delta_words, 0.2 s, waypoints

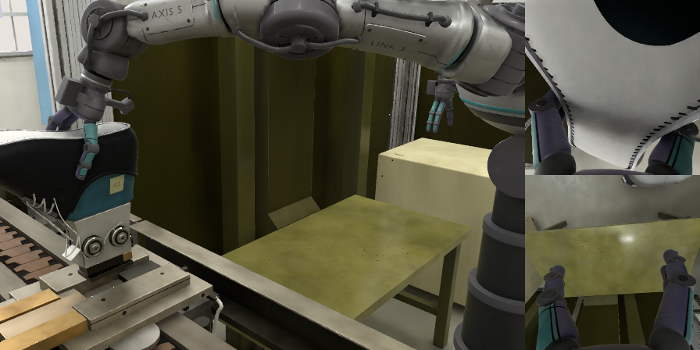R 420 242 1124, 0 100 0, -68 0 -73, 83, tips 0 -50 96, 8 49 97, -8 49 97. L -249 170 595, -44 90 -8, 69 28 -66, 63, tips 0 41 95, 8 -32 97, -8 -34 97. Camera 676, 0 31 95, 100 0 0

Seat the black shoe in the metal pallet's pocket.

R right 1 tipaway 0 L left 1 up 4 near 1 ccw 1 close 14t500452485i500538487m500540487
